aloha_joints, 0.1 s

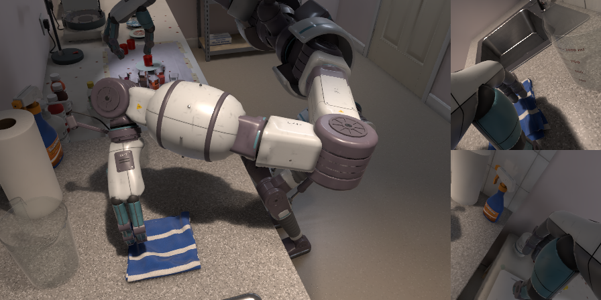R joints 153 24 -82 115 -97 97 -90, 613 88 375, 0 0 -100, 100 0 0, 52, tips 21 22 153, 29 94 155, 6 94 154. L joints 144 70 -99 105 66 -115 115, 687 547 205, -1 -2 -100, 1 -100 2, 91, tips 21 -2 153, 30 -114 155, 6 -114 155. Torso joints 280. Camera 649 1127 832, -22 -75 -63, -96 28 1
[2.511, 1.230, -1.728, 1.824, 1.148, -2.005, 2.016, 0.77, 0.021, -0.002, 0.153, 0.030, -0.114, 0.155, 0.006, -0.114, 0.155, 2.671, 0.415, -1.432, 2.006, -1.690, 1.701, -1.567, 0.44, 0.021, 0.022, 0.153, 0.029, 0.094, 0.155, 0.006, 0.094, 0.154, 0.280]

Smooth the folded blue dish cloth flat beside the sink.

[2.487, 1.228, -1.731, 1.751, 1.087, -1.984, 1.990, 0.77, 0.021, -0.002, 0.153, 0.030, -0.114, 0.155, 0.006, -0.114, 0.155, 2.671, 0.414, -1.432, 2.006, -1.689, 1.701, -1.567, 0.44, 0.021, 0.021, 0.154, 0.030, 0.094, 0.154, 0.006, 0.094, 0.154, 0.280]
